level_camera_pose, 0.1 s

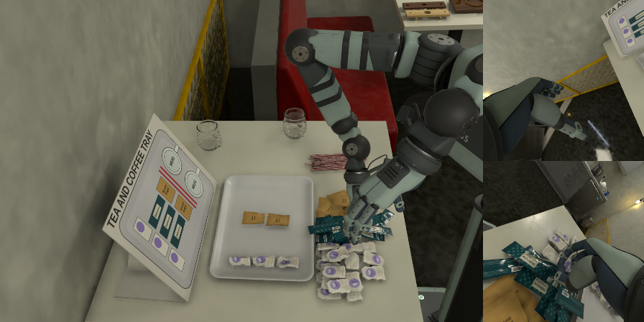R 238 1011 866, 0 100 0, -3 0 -100, 0, tips 13 34 90, 18 40 91, 5 38 54, -8 36 48. L 165 608 530, 0 100 0, 91 0 42, 81, tips 13 10 103, 18 -89 104, 3 -89 105, -11 -90 102. Base. Camera 1065, -5 66 75, 100 7 0
R560753466500600500497500400000t500500500i500500500m500500500r500500500 L541652382500600500591500542081t500500500i500500500m500500500r500500500 B500500500

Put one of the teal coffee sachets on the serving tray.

Rt501504498i499496497r500499501
